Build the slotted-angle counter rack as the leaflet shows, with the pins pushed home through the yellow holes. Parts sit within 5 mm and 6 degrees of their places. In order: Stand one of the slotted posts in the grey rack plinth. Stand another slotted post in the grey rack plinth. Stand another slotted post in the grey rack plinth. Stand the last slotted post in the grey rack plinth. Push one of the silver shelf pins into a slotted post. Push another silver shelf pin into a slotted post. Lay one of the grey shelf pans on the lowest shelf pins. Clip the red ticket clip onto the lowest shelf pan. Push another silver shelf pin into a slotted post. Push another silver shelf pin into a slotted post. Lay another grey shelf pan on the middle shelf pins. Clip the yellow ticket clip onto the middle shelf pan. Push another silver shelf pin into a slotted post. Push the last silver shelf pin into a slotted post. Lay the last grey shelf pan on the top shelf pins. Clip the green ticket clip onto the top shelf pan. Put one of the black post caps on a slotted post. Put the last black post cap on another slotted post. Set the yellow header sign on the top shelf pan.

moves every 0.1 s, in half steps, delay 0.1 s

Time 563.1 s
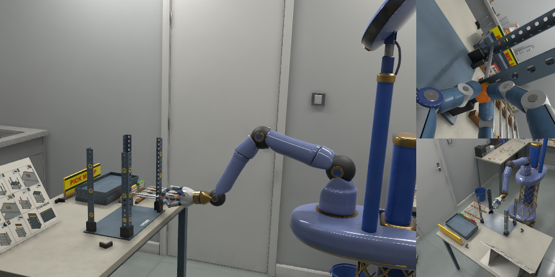C511 R451661721405510531522452585010t500486646i508505645m487508646e557585700

R496500502
R493500502
R493500502
R494500503
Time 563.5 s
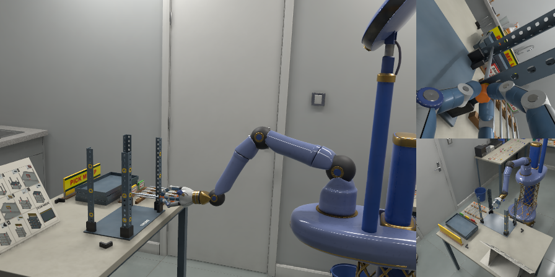C511 R450661721405510531522452585010t500486646i508505645m487508646e557586700

hold
Rt500523487i476487483m528478476
Rt500525484i473486478m531477471
Rt500528482i471484475m534475468
Rt500523486i475487481m529480476
Rt500508496i491495495m511492494
Rt500499500i501500500m499500500
Rt500499500i501501500m499500500
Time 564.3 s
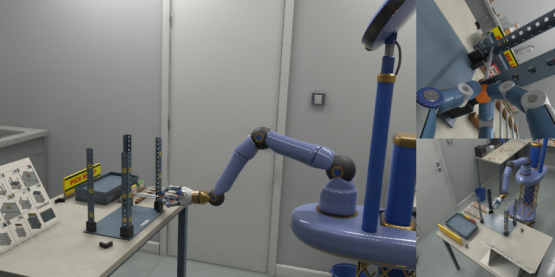C511 R450661722405510531522452585010t500485646i508505645m487508646e557586700

Rt500498500i501501500m499501500
Rt500498500i502501500m498501500
R500500500t500497500i502501500
Rm498501500
Rt500500499
